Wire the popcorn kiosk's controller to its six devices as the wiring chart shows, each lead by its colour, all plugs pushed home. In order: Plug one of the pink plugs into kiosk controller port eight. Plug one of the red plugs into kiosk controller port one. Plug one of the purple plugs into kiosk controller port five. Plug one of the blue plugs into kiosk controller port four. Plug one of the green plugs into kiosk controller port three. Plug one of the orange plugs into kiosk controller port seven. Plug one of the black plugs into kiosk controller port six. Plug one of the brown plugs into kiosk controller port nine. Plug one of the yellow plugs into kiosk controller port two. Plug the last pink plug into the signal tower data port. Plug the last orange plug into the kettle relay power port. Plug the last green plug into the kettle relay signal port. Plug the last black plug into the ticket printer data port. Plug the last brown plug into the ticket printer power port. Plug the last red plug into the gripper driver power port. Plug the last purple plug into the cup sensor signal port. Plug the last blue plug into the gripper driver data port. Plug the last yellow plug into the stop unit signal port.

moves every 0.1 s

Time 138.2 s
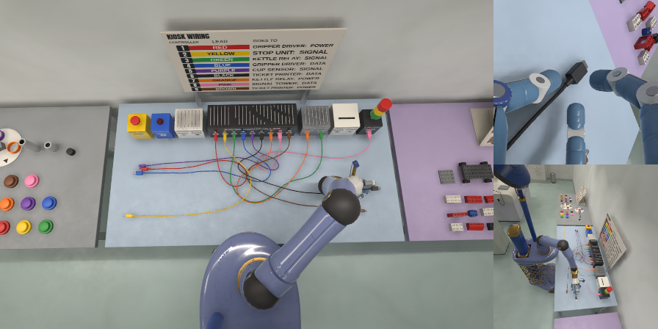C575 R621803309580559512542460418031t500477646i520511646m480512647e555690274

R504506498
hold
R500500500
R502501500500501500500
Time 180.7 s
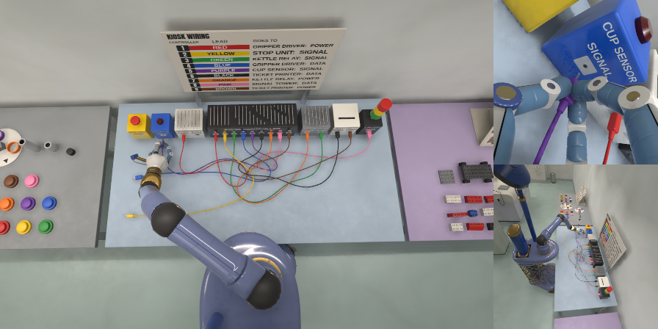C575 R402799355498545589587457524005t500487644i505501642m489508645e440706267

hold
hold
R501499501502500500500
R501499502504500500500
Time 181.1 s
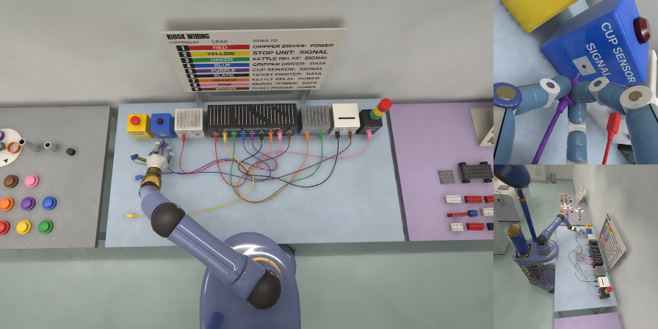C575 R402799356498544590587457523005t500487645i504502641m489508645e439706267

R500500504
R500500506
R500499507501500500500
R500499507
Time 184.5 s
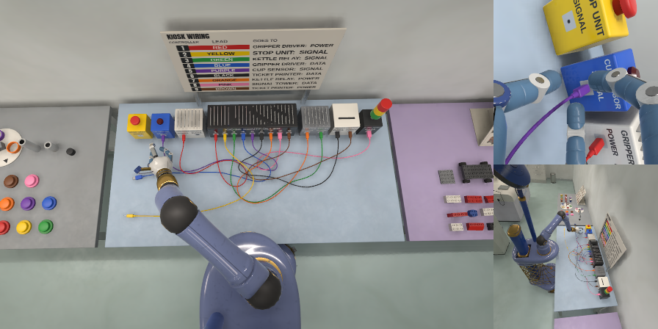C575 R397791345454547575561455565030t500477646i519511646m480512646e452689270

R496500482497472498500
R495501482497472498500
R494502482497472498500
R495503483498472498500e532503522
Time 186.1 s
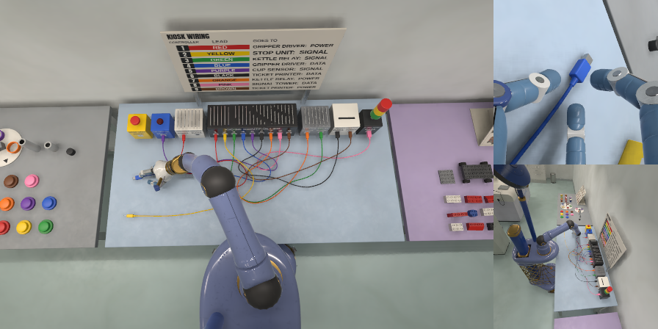C575 R387803319420559489459460582032t500476647i520512647m479512646e474701292

R483505504500494500500
R470511507500490500500
R471514504500493500500
R483514500
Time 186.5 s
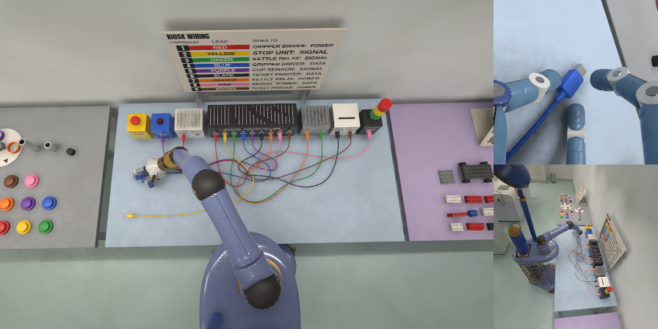C575 R379807321422559481451461578032t500476647i520512647m479512646e465711291

R493508499
R498505500501500500500
Rt500502502i495497500m502497501
Rt500508502i490494500m507494501
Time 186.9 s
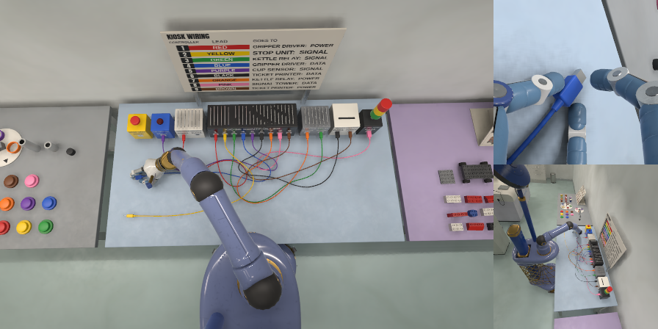C575 R376808320422559480450460577028t500480645i520512647m481513646e464713291

R499504500i493496500m508494501
Rt500503499i492495497m505495498
R500501500t500505495i489494492m511490492
R500498500t500508494i487492491m514488489
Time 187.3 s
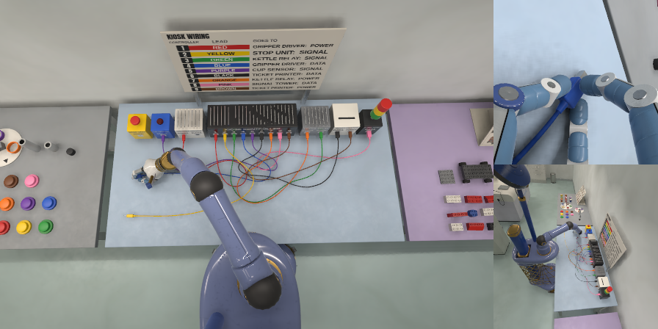C575 R376809320422559481451460577014t500486646i511506646m486512647e464713291

R501492500
R501485500t500506497i499500500m506491496
R500486500
Ri501501501
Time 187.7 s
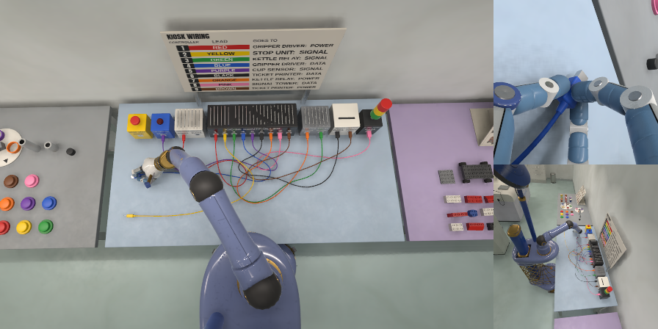C575 R376804320422559481451460577008t500485645i504502641m488511645e465709290

Rm506490495
hold
Ri500499500
Rt500505498i501501501m503492497
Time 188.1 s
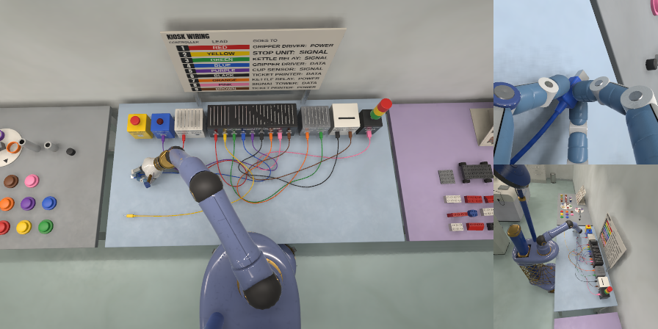C575 R376804320422559481451460577009t500485645i505503641m488510645e465709290

R501497500500501500500
R503484500500505501500t500506498i499500500m504491496
R507471502500511501500t500507497m505491496
R517472506500518502500t500508497i498498499m507490496
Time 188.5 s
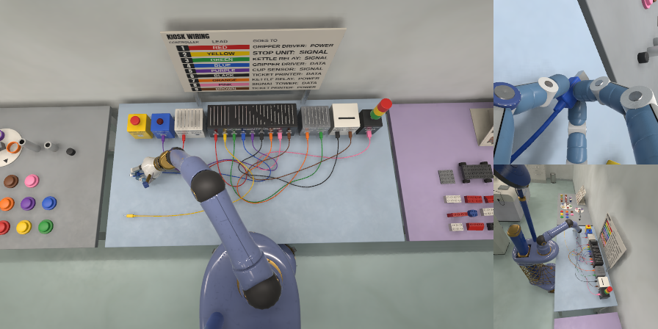C575 R377798321420559488458459581009t500485645i505503642m487510645e468701289

R527480509500523503500i498499499
R532486509500525502500
R533490509500525502500
R532493510500525502500t500509496i498499499m509489494
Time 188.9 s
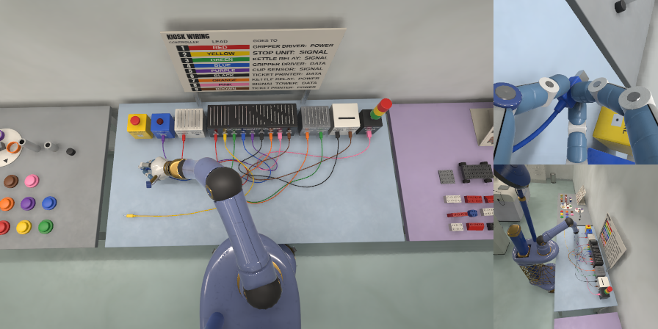C575 R388791326418556513486458590008t500485646i504502641m486510646e479689288

R532494513501526502500t500511495i496498497m511488492
R531495513501526502500t500513494i494496496m513486490
R531496513501527502500t500514492i492495494m516485488
R531498513502527502500t500516491i491494493m518484486
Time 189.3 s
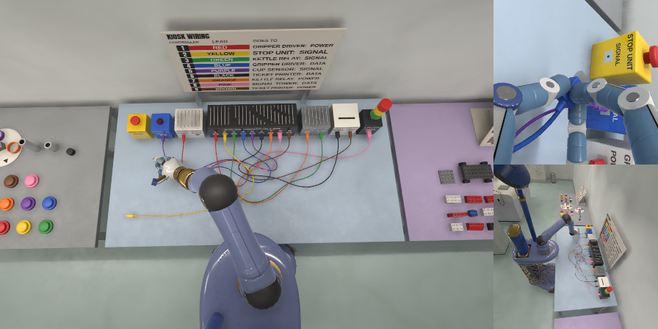C575 R402789332427553543522458588006t500486646i502502640m487510646e475681281

R531500513502526502500t500518490i490494493m520483485
R531503514502527502500
R530504514502527503500
R530506513502527503500
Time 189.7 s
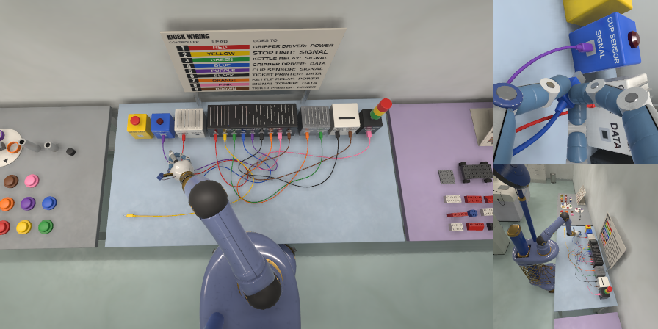C575 R418789339451550571558458570005t500486645i501501640m487509646e469681278

R529508513502527502500e479511495
R529508514503527502500e478513496
R528509515503526502500
R527512518502525502500i492494494m519482485
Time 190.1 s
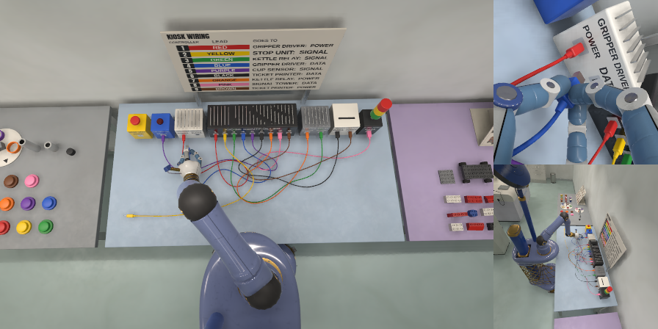C575 R431793345476547585579459546005t500486645i501501640m487509646e462686277

R522514521502521502500
R512513523502513501500
R503510523
R499505515t500517490i493495494
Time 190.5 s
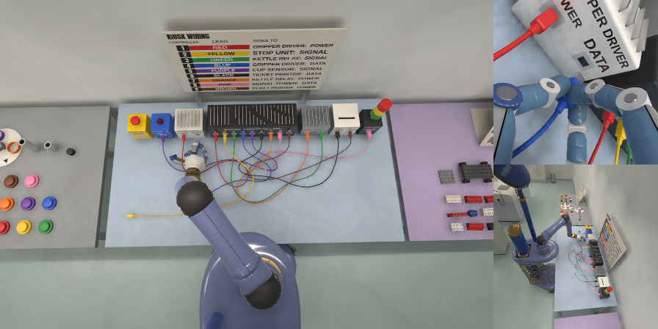C575 R440799355497545589588459524005t500486645i501501640m487509646e460693280

hold
R499500500t500515492i497496497m516484488
Rt500512494i500498500m512485491
hold
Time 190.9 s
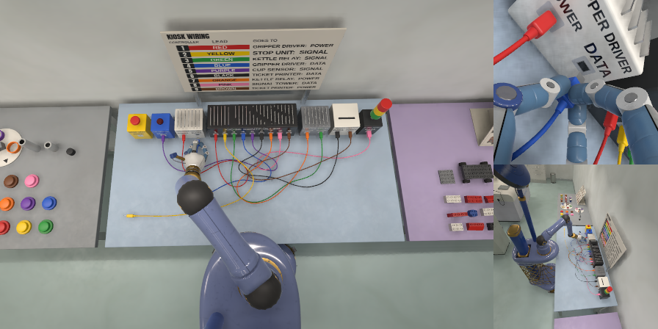C575 R439799356497545589588459524005t500486645i501501640m487509646e459694281

Ri500498499
R500499500
hold
R499499500
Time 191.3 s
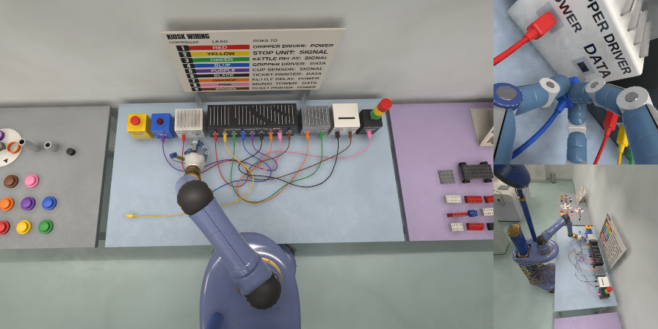C575 R439799357497545589588459524006t500486646i502500640m487509646e460694281

hold
hold
hold
R501500501499497500500
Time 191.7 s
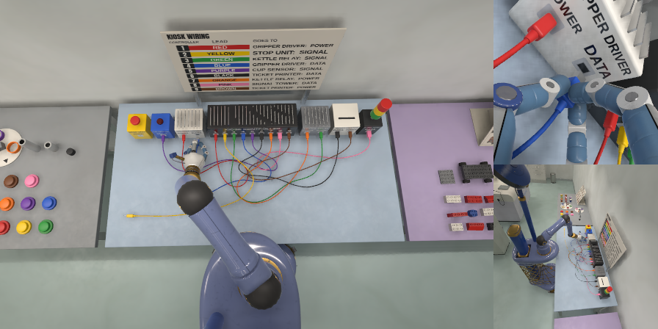C575 R439799357496545589588460524006t500486646i502500640m487509646e459694281

R501500503497494499500
R501499505498495499500
R501499505
R500499506
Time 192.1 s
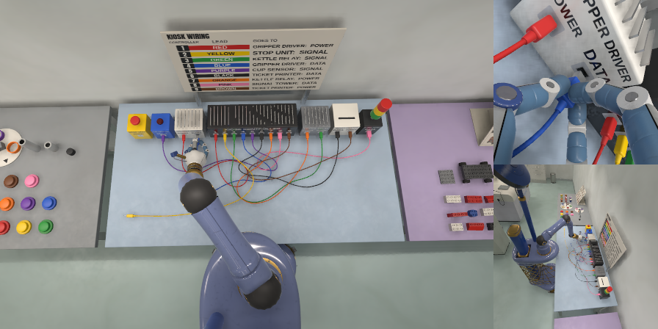C575 R439799358492547588586459530006t500486646i502500640m487509646e462693282

R500500506t500513493i499500500m512484490
R500500507
R500499506
R500499505t500514492i498499499m513483489
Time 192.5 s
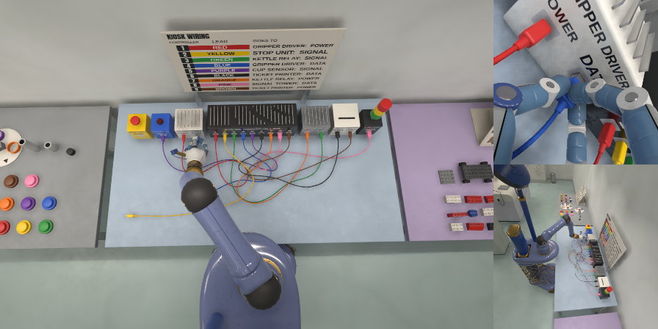C575 R439799361492547588586459530006t500486646i502500640m486509646e462694282

Rt500516491i496497497m515482487
Rt500518490i494496496m518481485
Rt500519489i493496495m519480484
Ri493495495
R500501504
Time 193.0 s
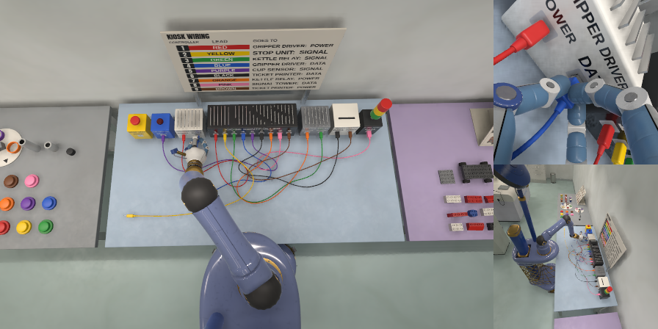C575 R439799361492547588586459530005t500486645i502500640m487509645e462694282

R500501507
R500501511m520480484
R500501514t500520488m520480483
hold
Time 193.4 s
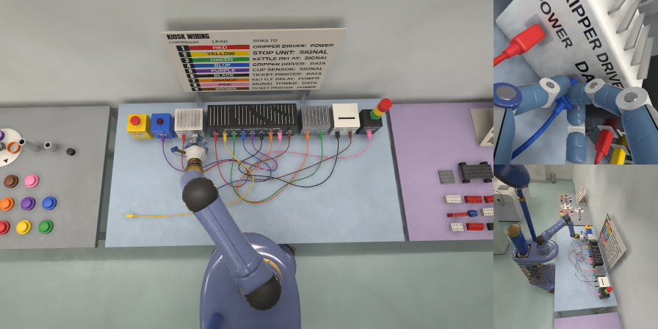C575 R439799363492548588586459530005t500486645i501500639m486508645e463694283

R500501509t500519489i489494491m524486483
Rt500520488i488494490m525485482
Ri487494490m526485482
Rt500515492i490495493m520488488
R501502505t500505498i497498498m507495497
R501502503t500499500i501500500m499500500
R500502502t500499500i501501500
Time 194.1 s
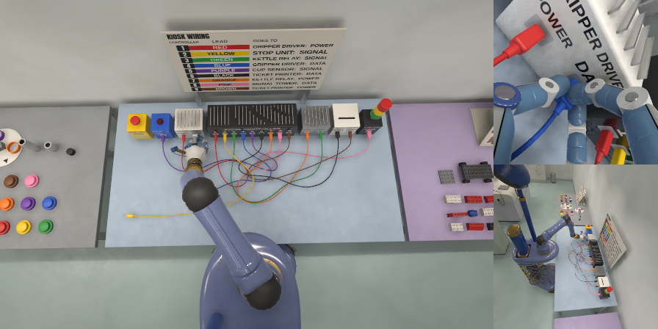C575 R439799363491547588586459530006t500485645i501500639m486510645e463694283

Rt500498500i502501501m498500500
R501501500t500498500i502502501m498500500
R501498498t500498500i502502501m498501500
R500490492i502501500
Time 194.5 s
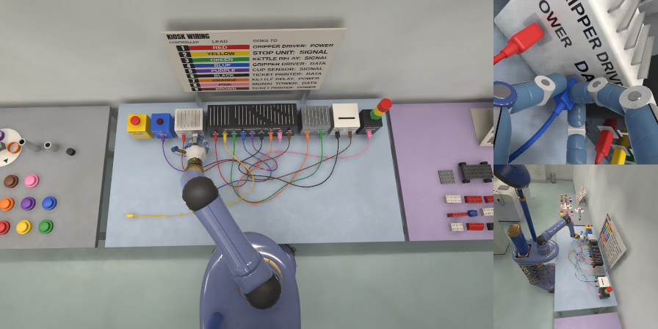C575 R439799363492547588586459530011t500482646i503502640m484510645e463694283

R498483484500499500500t500499499i502501500
R491481473499493499500t500496500i510506503m497501500
R483485464499485498500t500496501i513508505m497501501
R478491460499479498500t500496501i513508505
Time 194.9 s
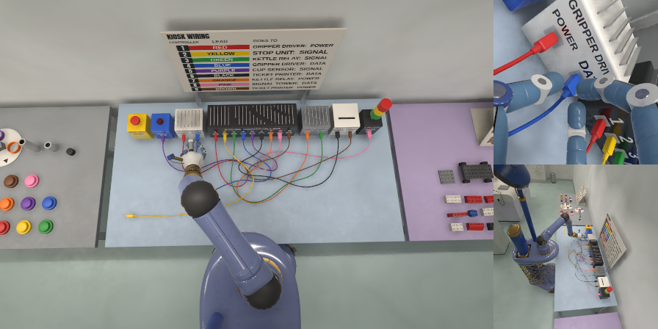C575 R436793354485548587583459537018t500479645i508504641m482511645e464685278

R474495458498476498500t500498501i509505504m498500501
R471497457498474498500i505503503
R470497457498474498500i503502502
R470499456498474499500
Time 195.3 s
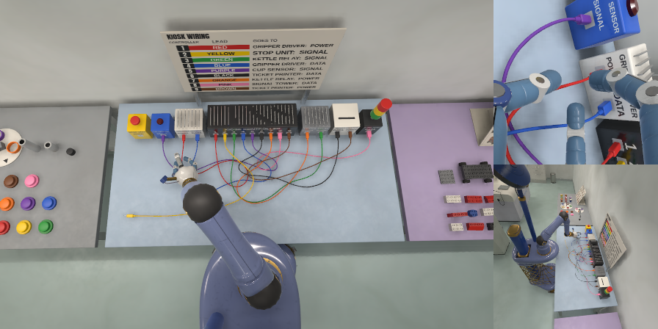C575 R422790333455551573560457567030t500477646i520511646m480511646e467680275

R471501456498474499500
R470502456498473498500
R469503456499473498500e500499498
R469505456499473498500e498501499
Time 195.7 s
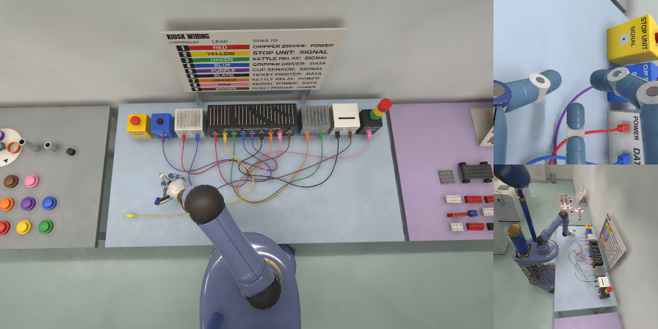C575 R408791313433554550530457585031t500477646i520512647m480511646e468678274

R469506455498473498500e499503501
R468507455498473498500e498505503
R468508456499473498500e496507504
R468508456499473498500e495509506
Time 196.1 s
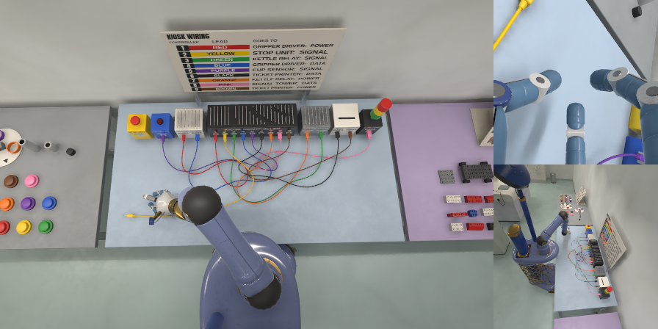C575 R394794292421557521494458591031t500477646i520512647m480511646e466680274

R470510459499474498500e494512507
R474519470499481498500e489520509
R478525482499488499500e485526509
R487518492
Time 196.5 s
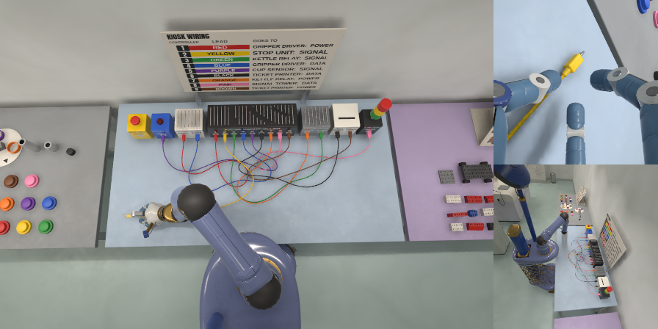C575 R383802278419559498468460586031t500477646i520512647m480511646e461688277

hold
hold
hold
R484507503500502500500t500501500i499499500m501500500
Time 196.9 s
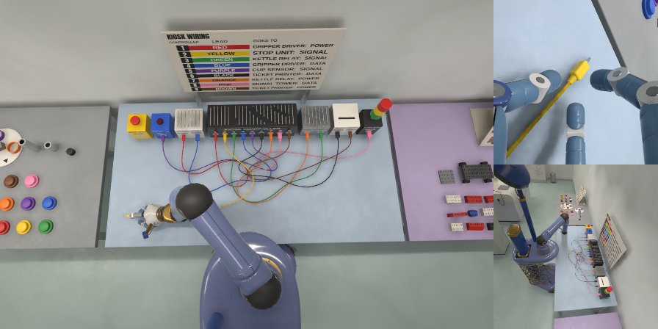C575 R382803277419559496467460585031t500477646i520512647m480511646e460689278

R470513506500503500500t500503499i496498498m504498498
R472515505t500501500i499499500m501500500
R484513502500501500500t500502499i496498499m503498499
R494508500t500505499i493496498m506496498
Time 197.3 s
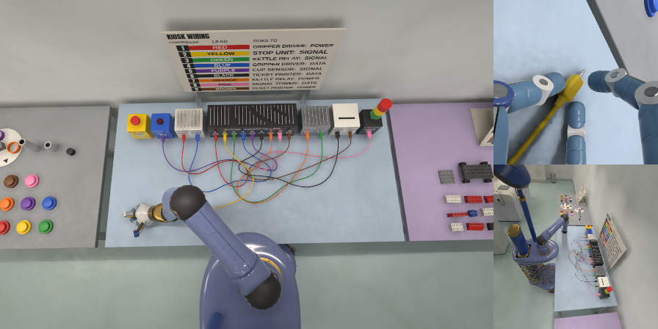C575 R371809279419559498469460586024t500481645i518511646m483511645e454697278

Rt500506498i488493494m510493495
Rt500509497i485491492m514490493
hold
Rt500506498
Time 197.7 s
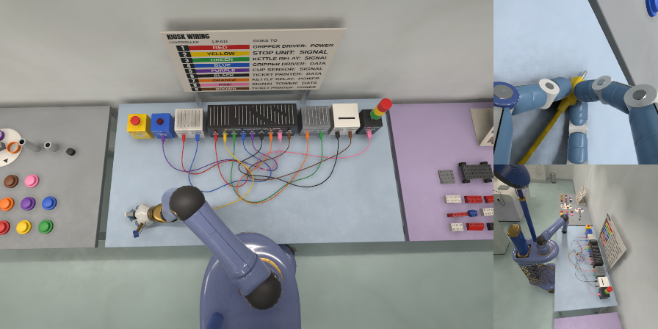C575 R371810279419559498469460586006t500487643i506503640m489509644e454697278

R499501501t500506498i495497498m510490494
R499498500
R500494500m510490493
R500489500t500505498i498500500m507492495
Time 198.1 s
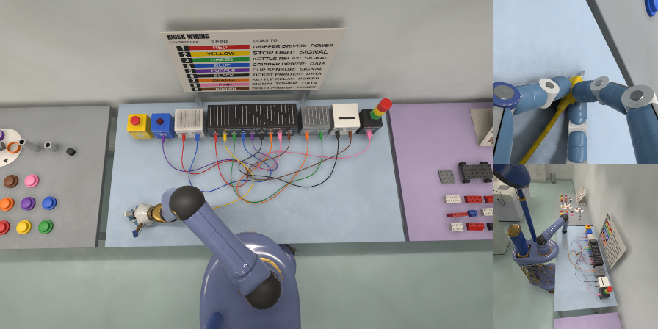C575 R371809279419559499469460586006t500487644i505502640m490508644e454696277

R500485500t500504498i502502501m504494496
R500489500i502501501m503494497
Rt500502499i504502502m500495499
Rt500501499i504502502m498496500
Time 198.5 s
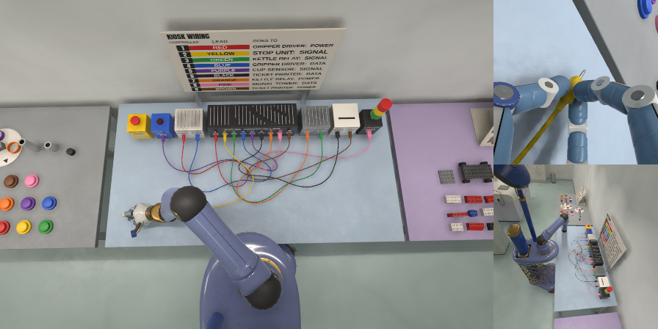C575 R371804279419559499469460586007t500486644i506503641m490508644e455693276

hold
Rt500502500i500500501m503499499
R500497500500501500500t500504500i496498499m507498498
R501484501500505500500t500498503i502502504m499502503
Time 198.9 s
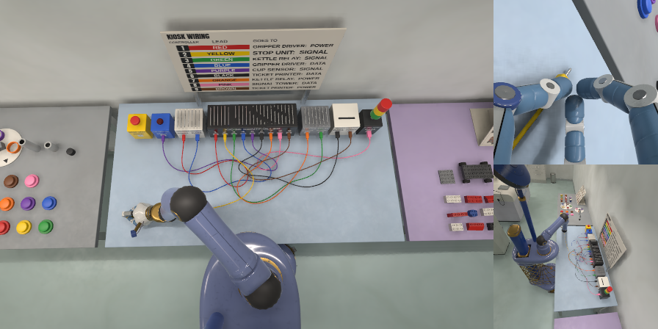C575 R371804279419559499470460587004t500488643i508504643m491504643e455693276

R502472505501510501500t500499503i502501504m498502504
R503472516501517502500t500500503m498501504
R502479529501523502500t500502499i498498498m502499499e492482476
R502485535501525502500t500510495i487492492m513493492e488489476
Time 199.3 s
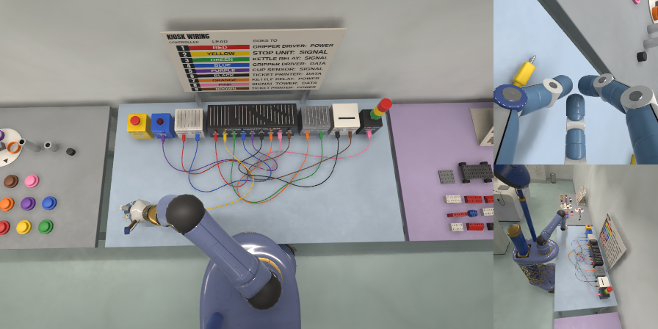C575 R372793287420558518491459591007t500488646i510505646m490505646e455683268

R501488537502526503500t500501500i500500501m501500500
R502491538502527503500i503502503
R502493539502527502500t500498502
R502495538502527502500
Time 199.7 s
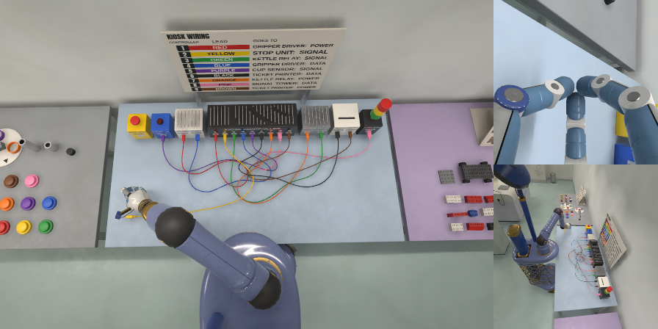C575 R373789304431554548527458587005t500489646i509505647m491505646e449682260

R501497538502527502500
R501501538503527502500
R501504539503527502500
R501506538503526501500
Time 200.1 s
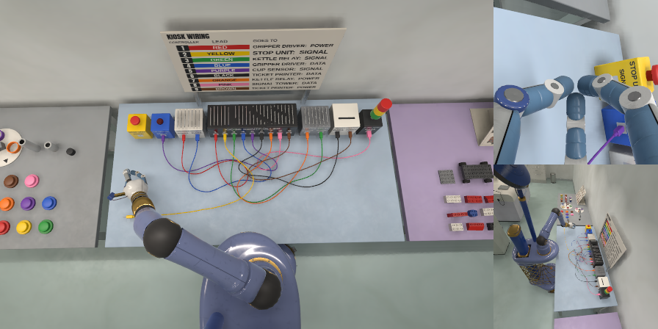C575 R374789320449551570555457571005t500489647i510505647m491505646e441688254

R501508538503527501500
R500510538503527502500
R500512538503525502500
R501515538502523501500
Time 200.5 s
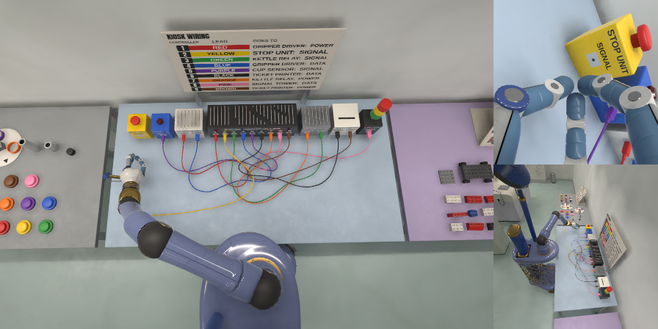C575 R375792338479547586579457543006t500489647i510505647m491505646e433704255

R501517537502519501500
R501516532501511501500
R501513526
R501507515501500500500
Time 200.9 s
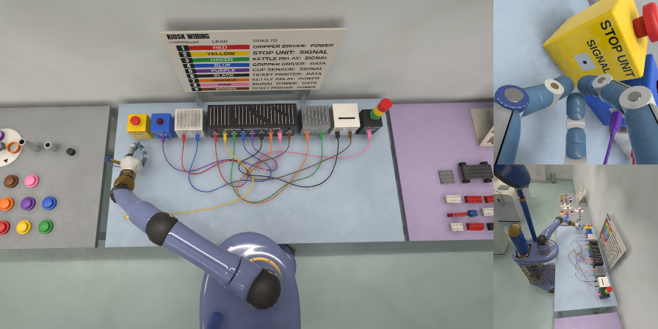C575 R376798353498546589587457524006t500489647i510505647m491505646e432722262

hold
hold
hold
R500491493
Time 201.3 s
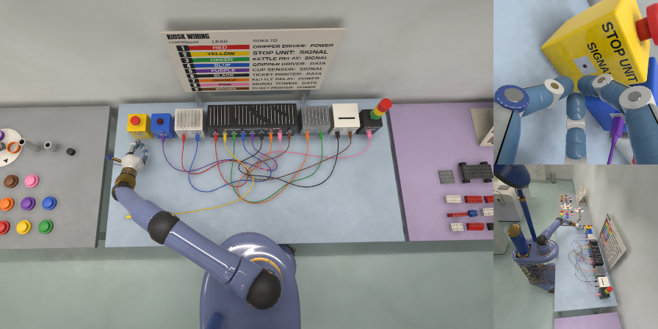C575 R377799355498545589587457524006t500489647i510505647m491505646e433724263

R500482485500499500500t500497500i502502500m497502500
R501480474499493500500t500492500i507504500m492504500
R503485467499486499500t500487500i511506500m489506500
R506489462498480498500t500490500
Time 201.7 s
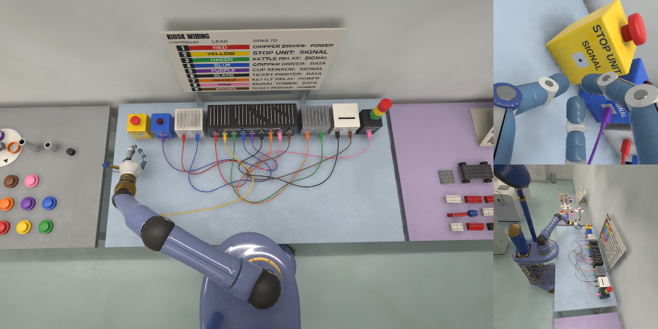C575 R376792345488545588584457533018t500482647i515508647m485508646e433708257

R507494459497477498500
R507497460497476498500
R507498460497475498500i501501500
R506500460497475498500
